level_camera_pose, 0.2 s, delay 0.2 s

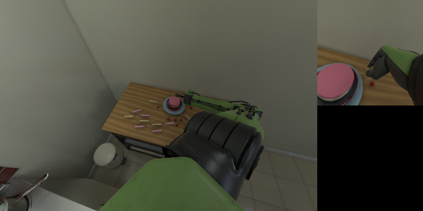R 224 673 554, -3 97 26, 51 -21 83, 2, tips 14 34 124, 16 56 126, 6 44 67, -10 41 59. Base. Camera 1689, 0 82 58, 100 0 0
R556668388497597526551479583002t500500500i500500500m500500500r500500500 B500500500

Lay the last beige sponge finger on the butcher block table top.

R570682372528596502535488593000t501504499i500495498r500499501
